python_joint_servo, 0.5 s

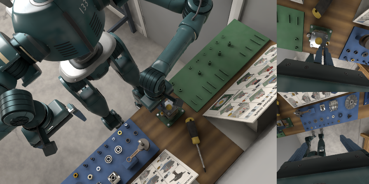R joints 95 57 -65 121 -71 113 -111, 348 -229 298, 0 0 -100, 0 -100 0, 110. L joints 75 24 -82 103 -103 94 77, 417 51 93, 0 0 -100, 0 -100 0, 8. Torso joints 479. Base. Camera 692 -94 888, -42 14 -89, 66 72 -20
right.servo_j([1.664, 0.988, -1.128, 2.116, -1.235, 1.980, -1.930])
right.gripper.move(0.110)
left.servo_j([1.312, 0.425, -1.436, 1.796, -1.794, 1.648, 1.352])
left.gripper.move(0.008)
torso.move(0.479)
base.move(0.000, 0.000, 0.000)

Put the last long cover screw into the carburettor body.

left.servo_j([1.312, 0.424, -1.436, 1.797, -1.794, 1.648, 1.353])
left.gripper.move(0.042)
